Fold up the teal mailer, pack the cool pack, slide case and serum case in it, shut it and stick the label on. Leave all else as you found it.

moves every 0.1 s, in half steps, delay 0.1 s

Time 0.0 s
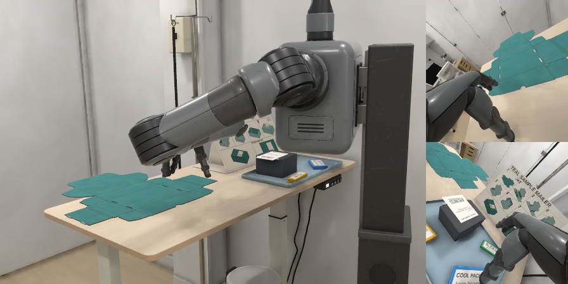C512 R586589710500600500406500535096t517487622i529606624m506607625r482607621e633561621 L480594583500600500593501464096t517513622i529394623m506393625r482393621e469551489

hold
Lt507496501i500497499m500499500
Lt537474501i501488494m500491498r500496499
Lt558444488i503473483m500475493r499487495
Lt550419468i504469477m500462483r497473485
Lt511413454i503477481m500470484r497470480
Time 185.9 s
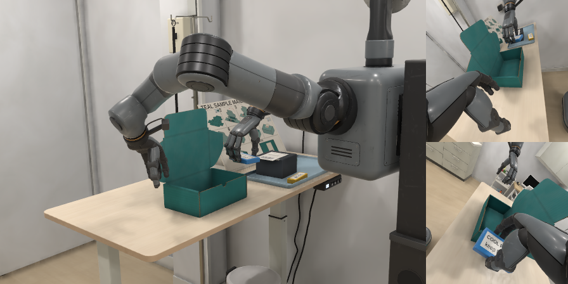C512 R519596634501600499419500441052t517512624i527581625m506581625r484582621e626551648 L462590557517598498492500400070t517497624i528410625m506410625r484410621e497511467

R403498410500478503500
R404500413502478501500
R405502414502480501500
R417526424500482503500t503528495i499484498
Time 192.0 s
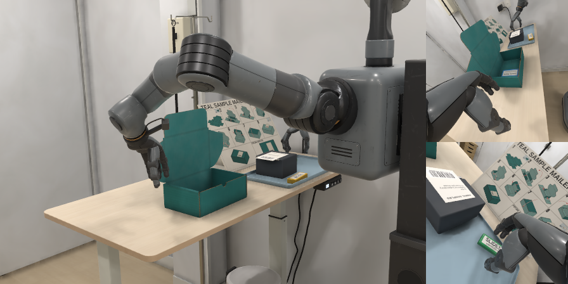C512 R583617720500600500406500535056t517510624i527582625m506583625r484582621e659550645 L462590557517598499492500400070t517497624i528410625m506410625r484410621e497511467

R501536496m500496500
R501524498t500507500i500495500
R508516496t500501500i500499500
R520516488
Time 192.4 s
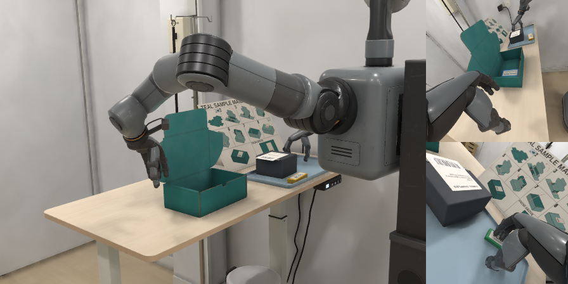C512 R583619720499600501406498535049t517515624i527580625m506580624r484581621e659552644 L462590557518598499492500400070t517497624i528410625m506410625r484410621e497511467

R529516485e524488494
R534516484 L502500504
R534514484
R527514486m500498501
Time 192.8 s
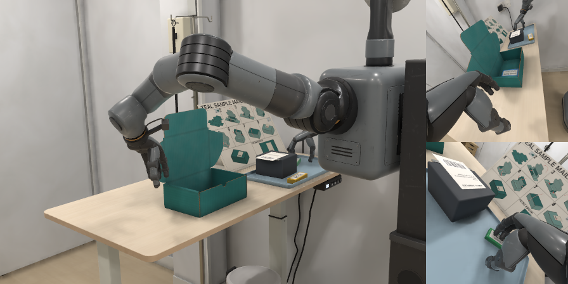C512 R588620717498600501406498535052t517514624i527581625m506582624r484581621e665549642 L462590557518598499493500400070t517497624i528410625m506410625r484410621e496512467

R519510490i500498500
R504488498i500497500
R491464508m500497500
R468456522i500500499
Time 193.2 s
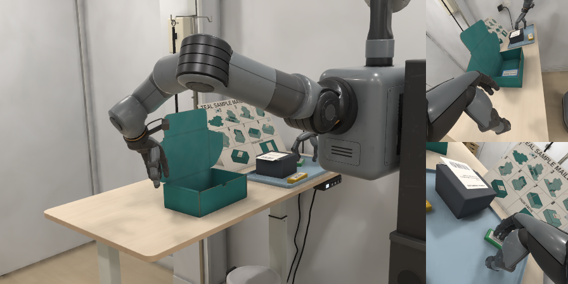C512 R589616716499600500406499535050t517513624i526579625m506580625r484581621e666547642 L462590557517598499492500400070t517497624i528410625m506410625r484410621e496512467

R453468528i500501500m500500499
R464484517m500501500 L497500497
R486494507 L498500499
hold
